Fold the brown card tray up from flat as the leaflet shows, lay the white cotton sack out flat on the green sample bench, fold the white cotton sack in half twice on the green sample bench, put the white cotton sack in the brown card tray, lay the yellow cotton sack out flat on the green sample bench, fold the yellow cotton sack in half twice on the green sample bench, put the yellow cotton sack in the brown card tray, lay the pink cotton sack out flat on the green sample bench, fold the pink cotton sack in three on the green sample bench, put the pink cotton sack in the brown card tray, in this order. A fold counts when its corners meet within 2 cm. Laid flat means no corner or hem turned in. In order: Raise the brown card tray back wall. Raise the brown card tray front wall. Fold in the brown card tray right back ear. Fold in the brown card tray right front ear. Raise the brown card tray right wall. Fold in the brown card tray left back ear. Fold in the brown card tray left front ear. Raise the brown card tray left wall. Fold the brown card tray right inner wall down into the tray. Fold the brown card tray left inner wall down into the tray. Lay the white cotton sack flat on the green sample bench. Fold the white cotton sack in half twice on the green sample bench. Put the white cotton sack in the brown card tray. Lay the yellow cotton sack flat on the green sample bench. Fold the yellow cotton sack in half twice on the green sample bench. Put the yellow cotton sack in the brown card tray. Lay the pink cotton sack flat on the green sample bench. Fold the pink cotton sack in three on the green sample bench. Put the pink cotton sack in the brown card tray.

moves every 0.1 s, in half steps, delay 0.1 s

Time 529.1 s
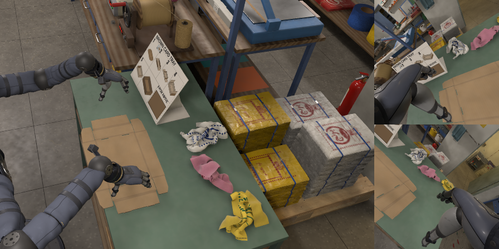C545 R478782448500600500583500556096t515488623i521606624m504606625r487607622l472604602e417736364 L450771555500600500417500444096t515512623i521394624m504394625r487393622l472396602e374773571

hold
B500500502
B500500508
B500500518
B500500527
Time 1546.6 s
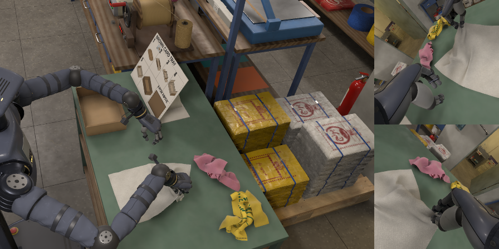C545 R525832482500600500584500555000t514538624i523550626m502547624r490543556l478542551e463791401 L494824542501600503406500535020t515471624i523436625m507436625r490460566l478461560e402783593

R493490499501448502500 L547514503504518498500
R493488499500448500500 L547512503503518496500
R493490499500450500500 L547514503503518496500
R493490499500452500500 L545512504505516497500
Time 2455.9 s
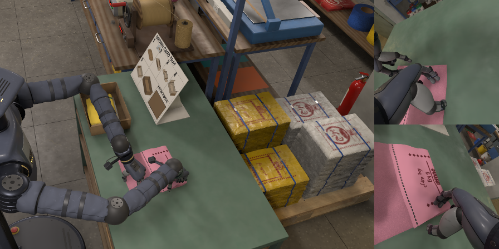C545 R520849501493598484540518590050t515515624i523579625m507580625r490540566l479539560e468784425 L475849498484598508414482547050t515486624i524421625m506421625r490460566l479461560e421774571

Rm499501500
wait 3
R503500501
R505500504
R505500509
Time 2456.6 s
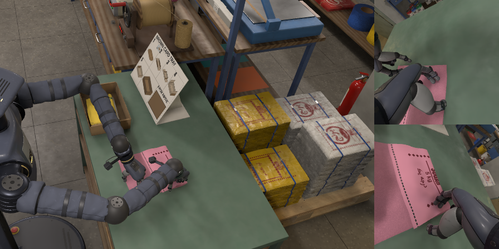C545 R521849501493598484540518590050t515515624i523579625m506579625r490540566l479539560e468784425 L475849498484598508414482547050t515486624i524421625m506421625r490460566l479461560e421774571

R505496511 L502496499i501500500
R505474509 L504478498
R497450513e504470503 L504462503e500474504
R478450531e505466509 L491464527i499500500e486470525
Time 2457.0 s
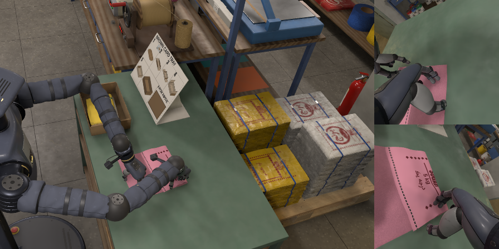C545 R522846503493598484540518590050t515515624i523579625m506580625r490540566l479539560e468783428 L476846498484598508414482547050t515486624i524421625m506421625r490460566l479461560e421773571

R456466554m500499500e503474519 L476474555i499500500
R440484576 L465486576
R435492585 L458494589
R431498585 L455500592e437488575
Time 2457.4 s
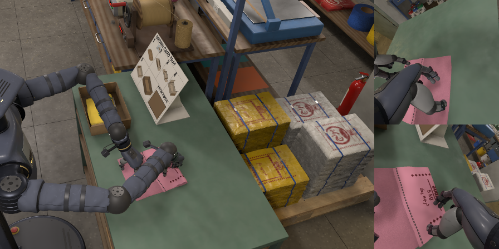C545 R512839516493598484540518590050t515515624i523579625m506579625r490540566l479539560e469778431 L470841510485598508414482547050t515486624i524421625m506421625r490460566l479461560e415768581

R434500581 L455502588
R437502575 L459502579
R448508565 L466506569
R467520541 L479514542
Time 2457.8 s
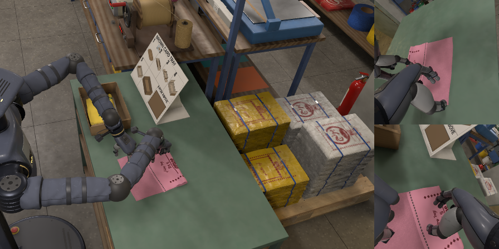C545 R498839533493598484540518590050t515515624i523579625m506579625r490540566l479539560e468777443 L461842529485598508414483547050t515486624i524421625m506421625r490460566l479461560e401767596

R486528516 L490524516
R498534501e497512508 L499528503
R501534497 L502526499
R500528500 L499522498
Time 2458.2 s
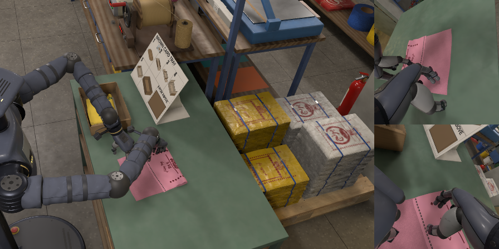C545 R495846537492598484540518590050t515515624i523579625m506579625r490540566l479539560e466780448 L459847533484598508414482547050t515486624i524421625m506421625r490460566l479461560e397770600

R498520501 L498516501
R500510500
hold
hold
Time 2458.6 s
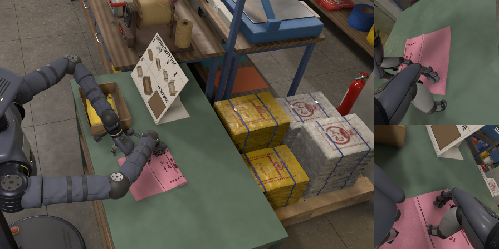C545 R495849537493598484540518590050t515515624i523579625m506579625r490540566l479539560e466782448 L459849533484598508414482547050t515486624i524421625m506421625r490460566l479461560e397771599

Ri501500501m501501500 L500502500
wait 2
R503502501i500501500
R508502503
R511502503 Li501499500
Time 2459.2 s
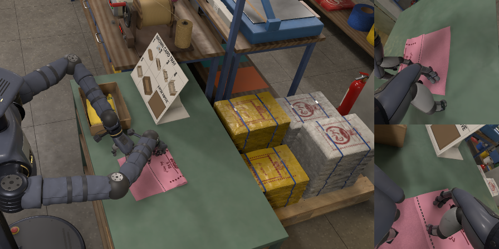C545 R496849537493598484540517590050t515515624i524579626m507580625r490540566l479539560e466782448 L459849533484598508414482547050t515486624i523421625m506421625r490460566l479461560e397771599

R511502503
R511502503i500502500
R511502503m499500500
R510502502
